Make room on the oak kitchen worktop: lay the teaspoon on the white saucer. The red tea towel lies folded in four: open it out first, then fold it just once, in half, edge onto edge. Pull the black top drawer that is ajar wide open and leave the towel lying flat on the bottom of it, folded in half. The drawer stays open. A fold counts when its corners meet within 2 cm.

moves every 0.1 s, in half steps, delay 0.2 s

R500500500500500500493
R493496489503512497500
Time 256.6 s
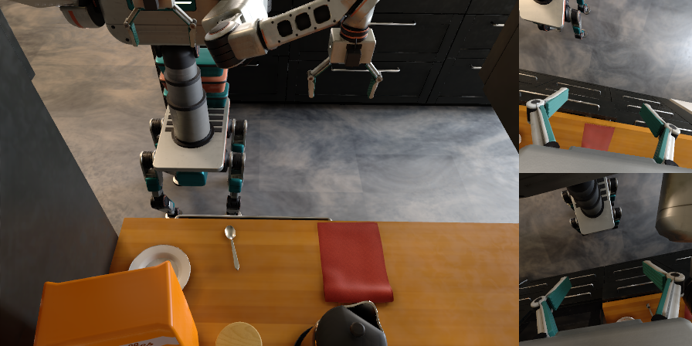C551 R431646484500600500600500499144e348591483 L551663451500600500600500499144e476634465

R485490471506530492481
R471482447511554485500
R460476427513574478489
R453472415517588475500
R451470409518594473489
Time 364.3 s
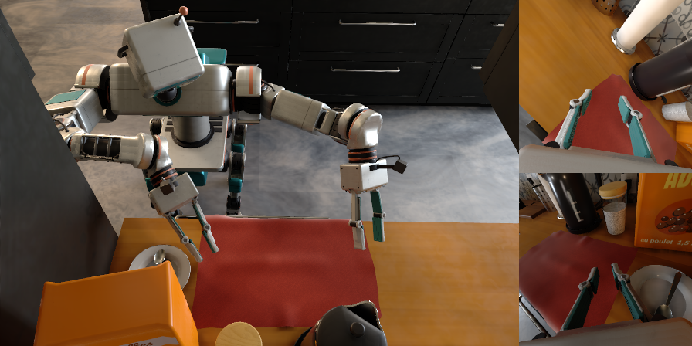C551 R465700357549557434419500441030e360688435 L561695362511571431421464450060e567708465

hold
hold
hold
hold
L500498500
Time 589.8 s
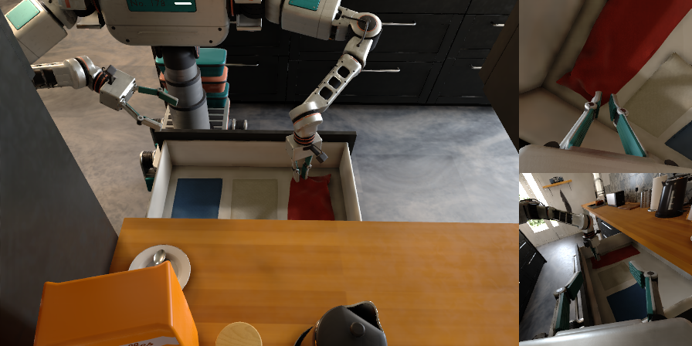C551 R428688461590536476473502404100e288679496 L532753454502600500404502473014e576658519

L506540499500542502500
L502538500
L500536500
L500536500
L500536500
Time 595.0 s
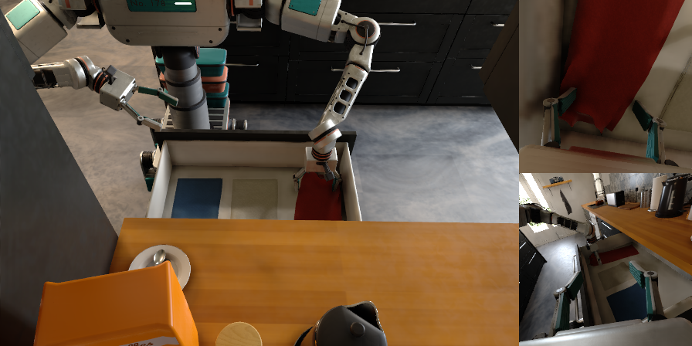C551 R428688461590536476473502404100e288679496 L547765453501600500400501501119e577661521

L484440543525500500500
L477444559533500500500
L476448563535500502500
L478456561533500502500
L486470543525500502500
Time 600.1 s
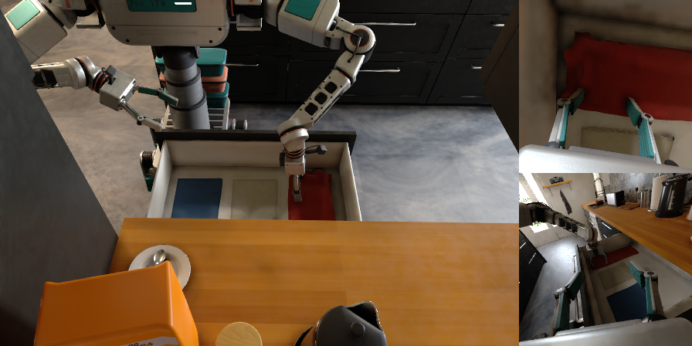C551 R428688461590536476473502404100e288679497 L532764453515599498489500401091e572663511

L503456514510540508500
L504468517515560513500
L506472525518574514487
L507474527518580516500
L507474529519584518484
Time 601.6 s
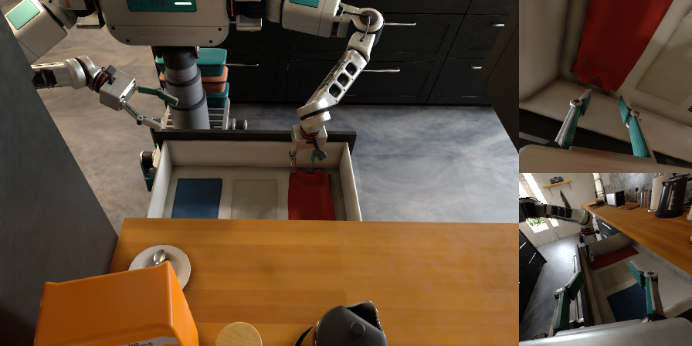C551 R428688461590536476473502404100e288679496 L535745467500597522400502492060e578655521

hold
hold
hold
hold
L495512495498480499503
L489524490495460497505
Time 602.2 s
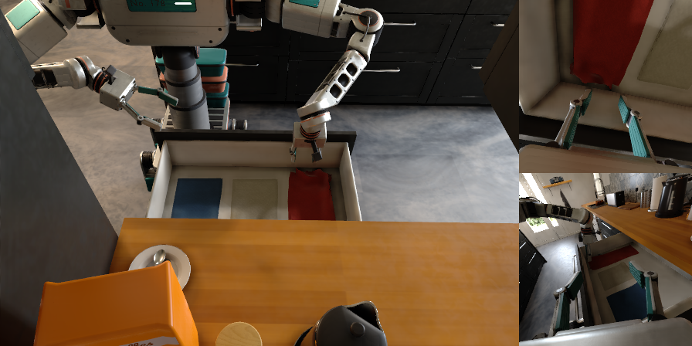C551 R428688461590536476473502404100e288679496 L536744468500597525400500501060e578655521

L484540485493436496500
L481548480490420494505
L480552478490410494500
L480554478488410495500
L483548479491422496500
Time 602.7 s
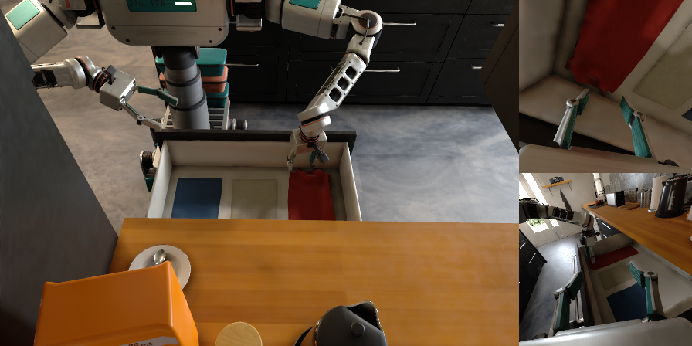C551 R428688461590536476473502404100e288679496 L533750466495598521405502469069e577656520

L486542485491438496500
L491538490493460498500
L495536495
L497538497
L500538498e492510485
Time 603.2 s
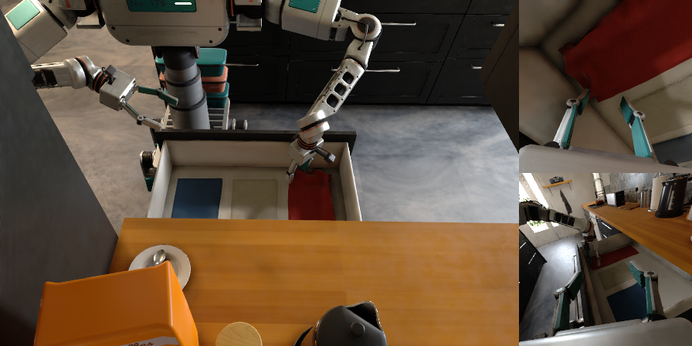C551 R428688461590536476473502404100e288679496 L530759463491599512429502430069e577659520

L500538500500500500500
L500534500
L500526500
hold
hold
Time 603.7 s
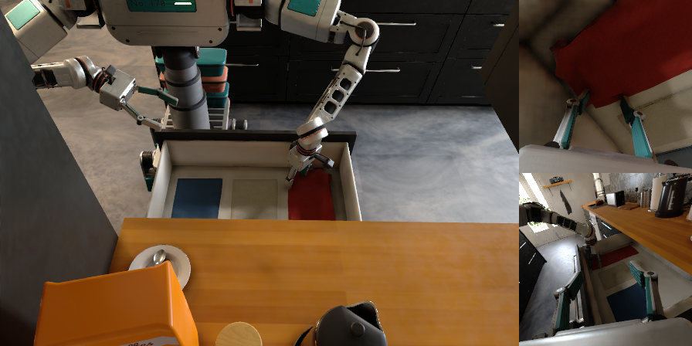C551 R428688461590536476473502404100e288679496 L530765463491599512430502429069e576661518

hold
hold
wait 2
L500508500502500500494
L498506499
L497506497502500500490
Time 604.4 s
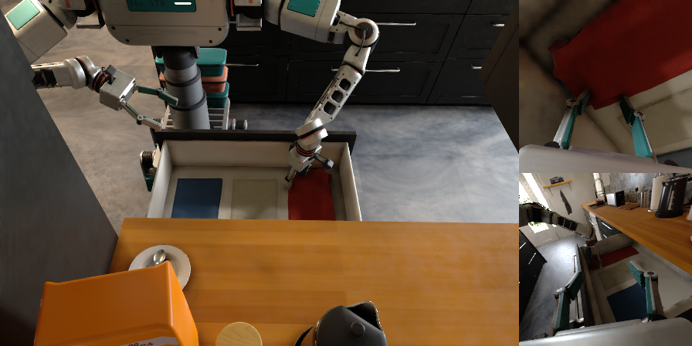C551 R428688461590536476473502404100e288679496 L530766463491599511430502429069e576661518

L497506497
L495506497502500500492
L495506495
L495506495501500498495
L495506495
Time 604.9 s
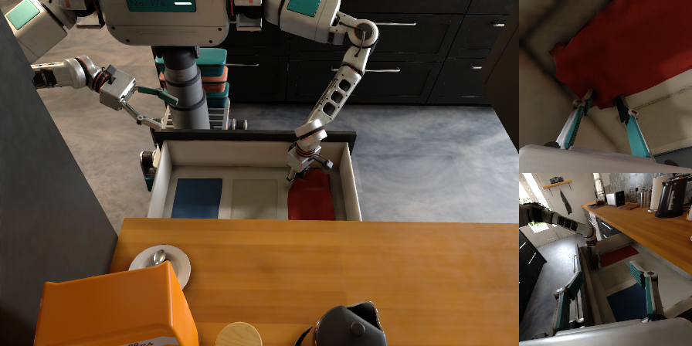C551 R428688461590536476473502404100e288679496 L529766462491599512430502429051e575662517

L495506495501500498494
L493506496
L495506495504500499500
hold
hold
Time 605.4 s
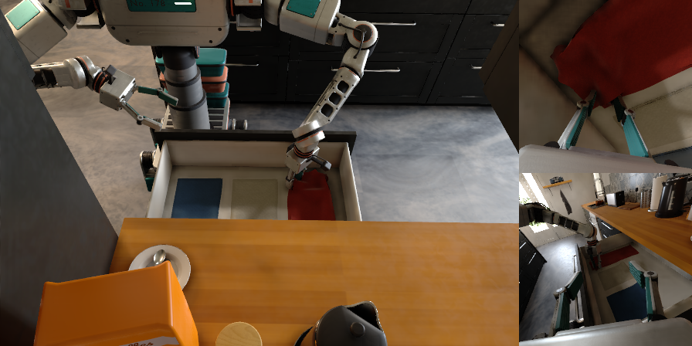C551 R428688461590536476473502404100e288679496 L528766461492599512430503429041e574662516

hold
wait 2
L500506502500500500506
L503506503498500500511
L506506507
L506506509498500500513
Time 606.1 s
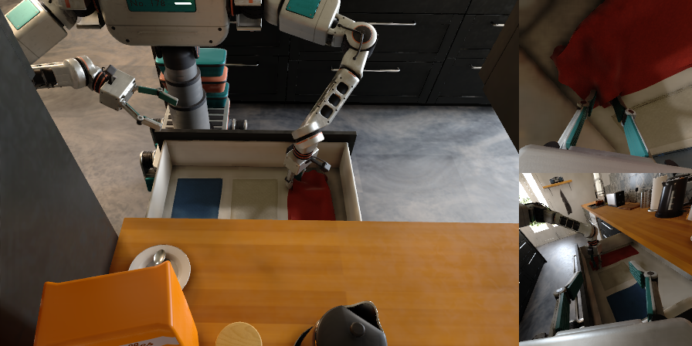C551 R428688461590536476473502404100e288679496 L528766460492599513430503429044e574662515

L508506508
L506506509500500502505
L506506509
L506506509502500500505
L507508511
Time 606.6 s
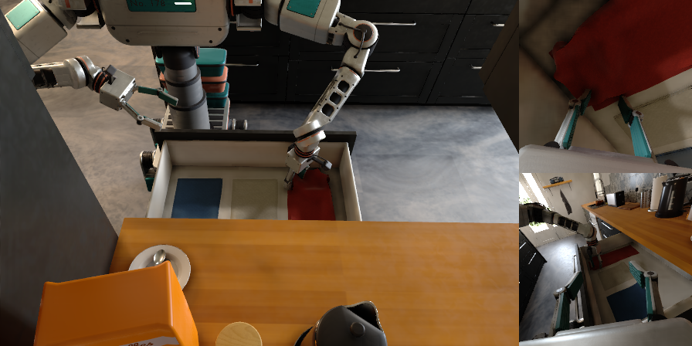C551 R428688461590536476473502404100e288679496 L529766461491599511430502429063e575662517

L506508509500500500500
L506508509
hold
hold
hold
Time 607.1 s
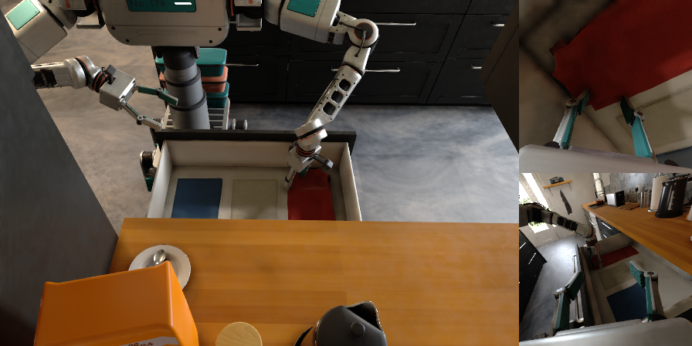C551 R428688461590536476473502404100e288679496 L529766462491599511430501429069e576662518

hold
L503486503
L503466505
L505446503502502500500
L507436502502506500505
L518444506504524501500
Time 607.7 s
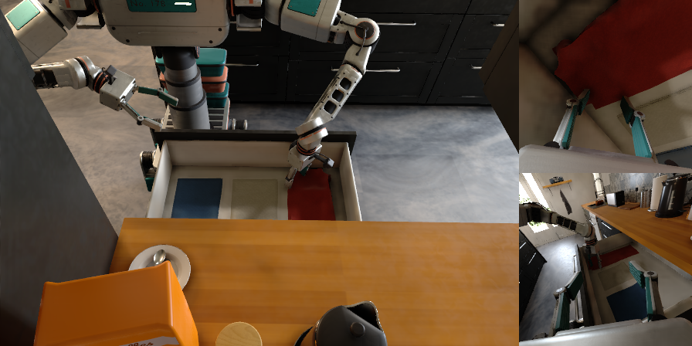C551 R428688461590536476473502404100e288679496 L530764463491599511430502429069e576661519

L529456509507544502511
L540466513507566504500
L549470515510578506506
L556472517510584506500
L558472517512584505504
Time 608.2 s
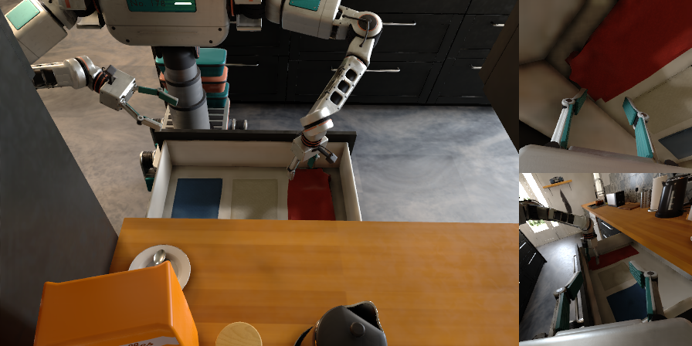C551 R428688461590536476473502404100e288679496 L535753464493598517412502452086e578657522

L551476516510576506500e503488503
L542480512507562504500
L527488510505540503500
L515494504
L507498502502508500500
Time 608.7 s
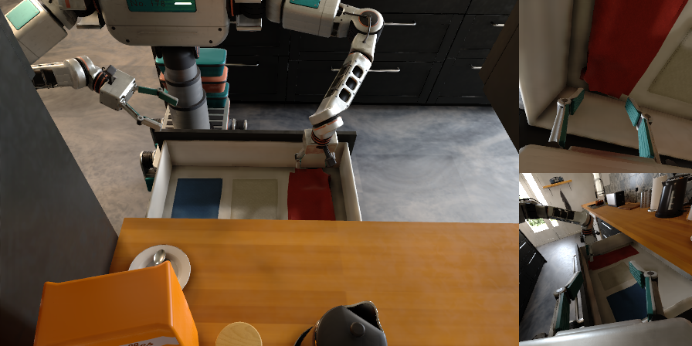C551 R428688461590536476473502404100e288679496 L545749467500597524400500498090e579656523

hold
hold
hold
L511522503504500501496
L520542507509500502494
L523554511511500502500
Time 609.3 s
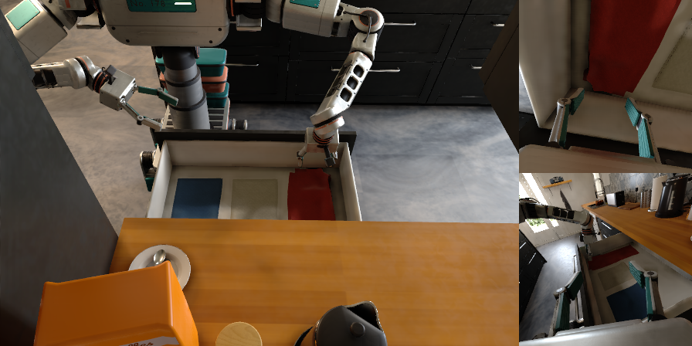C551 R428688461590536476473502404100e288679496 L546748467501597525400500501090e579655523

L518550508
L512542505
L507534502
L502532501
L500532500
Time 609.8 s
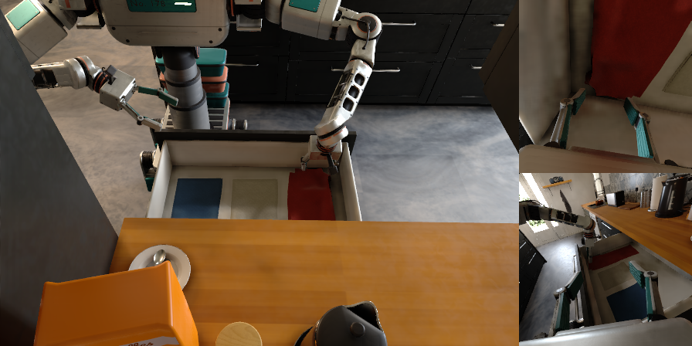C551 R428688461590536476473502404100e288679496 L549757469500596530400499501084e577659520

L500532500
L500532500
L500530500
L500528498
L500522500
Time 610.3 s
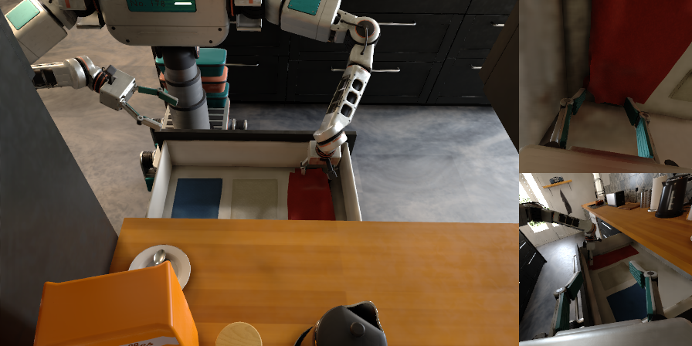C551 R428688461590536476473502404100e288679496 L549763469500596530400500501084e576661519

hold
hold
L500508500
hold
hold
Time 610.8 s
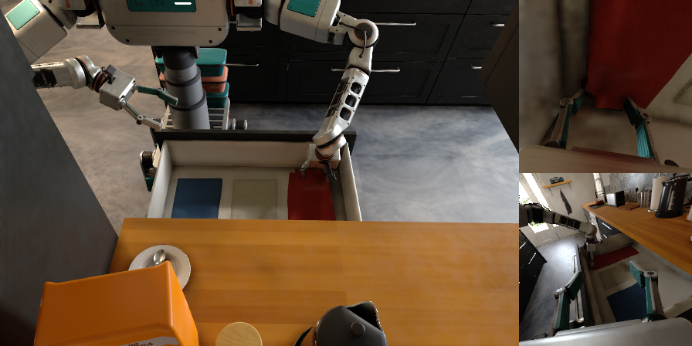C551 R428688461590536476473501404100e288679496 L549766469500596529400500501085e576662518

hold
L500508500500500502505
L498508500
L496508501500500502511
L492508502
L490506502500500500505
L490508502
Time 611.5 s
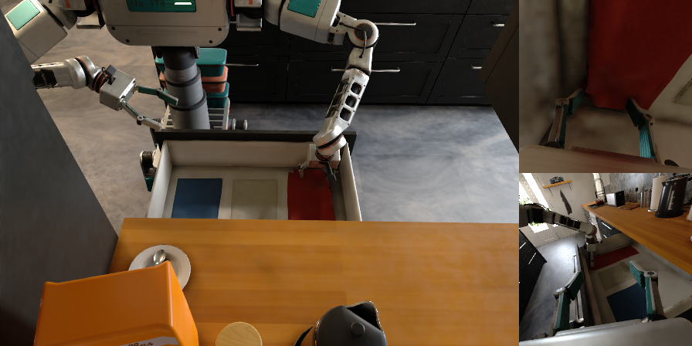C551 R428688461590536476473502404100e288679496 L549766469500596529400499501096e576662518

L490506502500500500505
L490508502
L490506502
hold
hold
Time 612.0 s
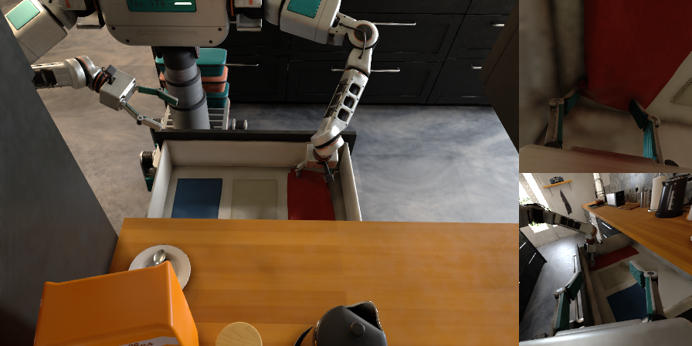C551 R428688461590536476473502404100e288679496 L547767469500596529400500501107e575663518

hold
hold
hold
L498484500
L498462500
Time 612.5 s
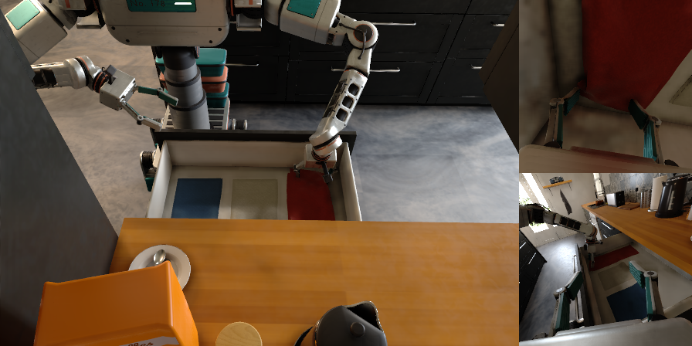C551 R428688461590536476473502404100e288679496 L547767469500596529400500501107e575663517

L497440497
L495430489500496500500
L488436474500478498500
L483448457497454497500
L475458438495432495500e492482475
